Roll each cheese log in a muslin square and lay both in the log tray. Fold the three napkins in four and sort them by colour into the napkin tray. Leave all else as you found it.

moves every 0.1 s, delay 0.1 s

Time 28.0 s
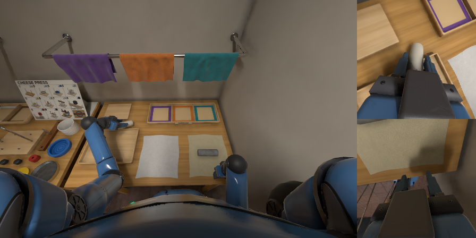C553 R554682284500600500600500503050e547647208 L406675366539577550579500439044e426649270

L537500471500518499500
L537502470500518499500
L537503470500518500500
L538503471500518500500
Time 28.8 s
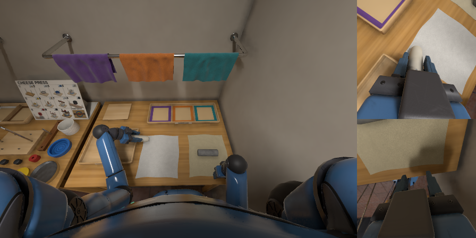C553 R554682284500600500600500503050e547647208 L439677340559577524538500407043e437654256

L537506472500517500500
L537507472500517499500
L536508473500517499500
L531508477500514500500
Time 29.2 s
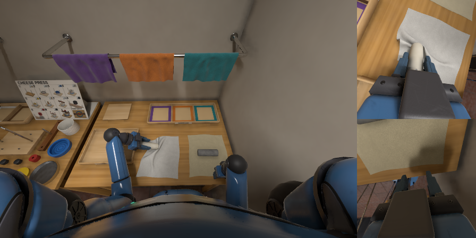C553 R554682284500600500600500503050e547647208 L453680329563577510516500401043e440655250

L524506482499511500500
L516504488499508500500
L510503493500505500500
L506506496
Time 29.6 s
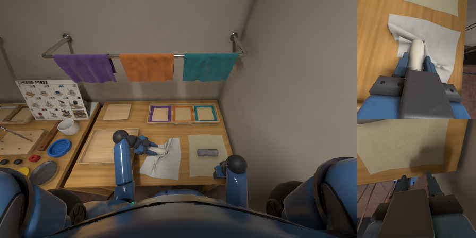C553 R554682284500600500600500503050e547647208 L463683322564577500500500400043e442655246

L504510497
L503513497
L504515497
L504514497
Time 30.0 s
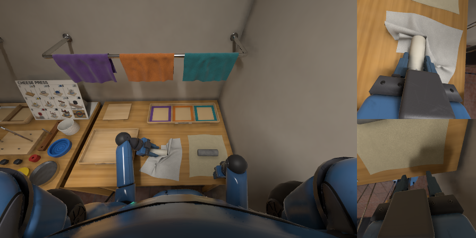C553 R554682284500600500600500503050e547647208 L464688320564577499500500400043e443655243

L503511498500500500521
L502506499
hold
hold
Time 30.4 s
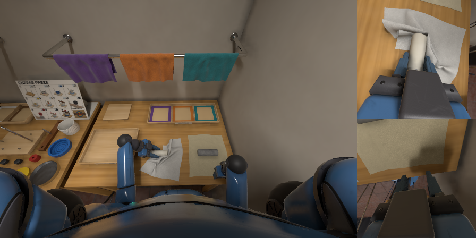C553 R554682285500600500600500503050e547647209 L465691320564577500499500400049e443655243

hold
hold
hold
hold
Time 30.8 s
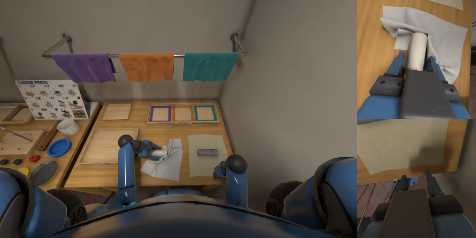C553 R554682284500600500600500503050e547647208 L465691320564577499500500400064e443655242

hold
hold
hold
hold
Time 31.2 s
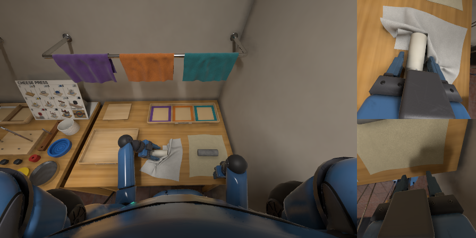C553 R554682284500600500600500503050e547647208 L465691320564577499500500400064e443655242

hold
L500499500
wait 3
L498495500500500500504
L496488500500500500503
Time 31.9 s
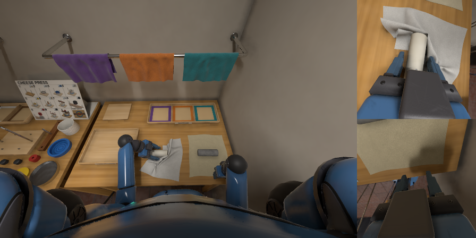C553 R554682284500600500600500503050e547647208 L465690320564577499500500400064e443655242

L493478500
L488472500500500500506
L487480501500500501500
L492493501
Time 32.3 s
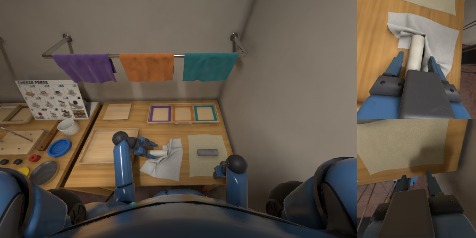C553 R554682284500600500600500503050e547647208 L461681320563577500500500400067e442655245

L498499500500500501500
hold
hold
hold
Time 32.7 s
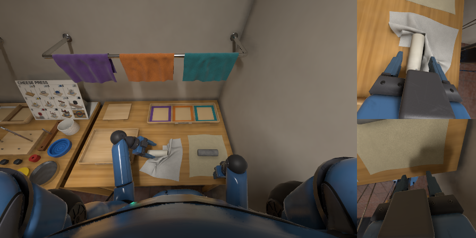C553 R554682284500600500600500503050e547647208 L460681320563578500500500400070e442655245

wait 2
R500499500
R500496500e500496500 L500501500e500496499
R500492500e500492500 Le500492498
R500489500e500488500 Le501488497
R500486500e500485500 Le501485497
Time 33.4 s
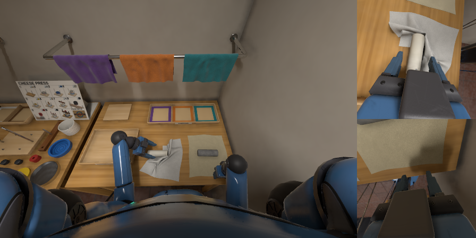C553 R554682284500600500600500503050e547647208 L460682320563578500500500400070e442655244

R500483500e500483500 Le501483497
R500481500e500481500 Le501481497
R500481500e500480500 Le501481497
R500481500e500480499 Le501481498
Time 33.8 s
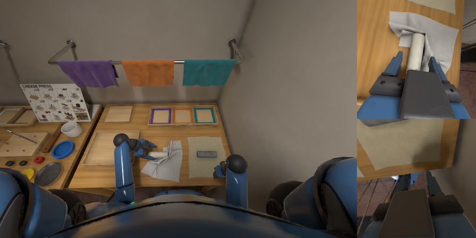C553 R554682285500600500600500503050e547646209 L460691320563578500500500400070e443654243

R500482499e500482499 Le500482498
R500484500e500484500 L500499500e500484499
R500487500e500486500 Le500486499
R500490500e500489500 Le500490500
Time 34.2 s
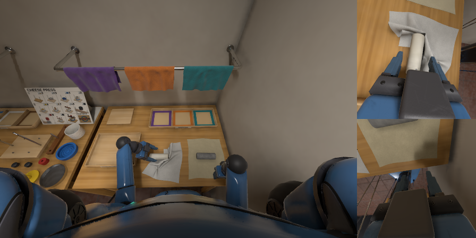C553 R554682285500600500600500503050e547646208 L460698320563578500500500400070e443654243

R500493500e500494500
hold
R500499500
hold
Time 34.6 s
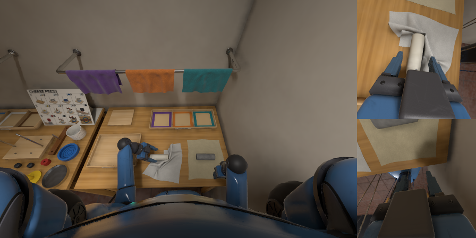C553 R554682284500600500600500503050e547647208 L460701320563578500500500400070e443655242

hold
L501499500500500502503
L502500499500500505496
L504501499500499510500
L506501499500499514500
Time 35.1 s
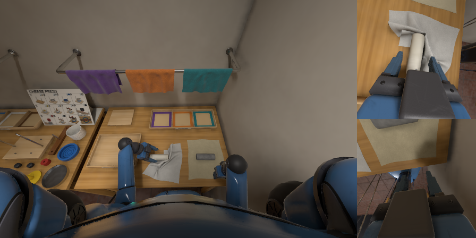C553 R554682284500600500600500503050e547647208 L461701320558581500500500400073e443655241

L507502499499500516500
L506503498499500517494
L504502499500500517500
L503502499500499517495
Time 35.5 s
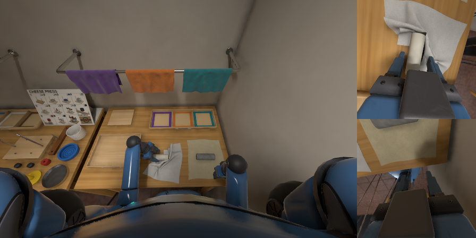C553 R554682284500600500600500503050e547647208 L463702319536593500501499400061e443655240

L502503500500499516500
L501506500499500516500
L501513500499500515500
L501518500500500513500
